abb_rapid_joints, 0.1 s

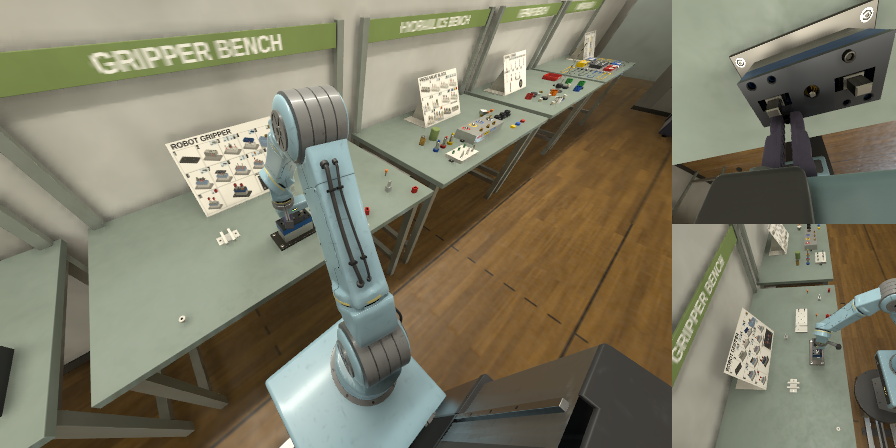R joints 12 31 5 111 -16 45 -10, 528 -68 96, 0 0 -100, -11 -99 0, 7. Torso joints 458. Base. Camera 2 135 665, 54 -42 -73, -62 -78 0
MoveAbsJ [12.2,30.9,5.2,110.7,-15.7,44.8,-9.7], vmax, fine, tool0;
g_MoveTo 6.9;
Set_torso [457.6];
Set_base [0.0,0.0,0.0];

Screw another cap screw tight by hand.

MoveAbsJ [6.4,30.9,-2.4,110.5,-9.5,44.8,12.0], vmax, fine, tool0;
g_MoveTo 0.0;
Set_base [0.0,0.1,0.0];
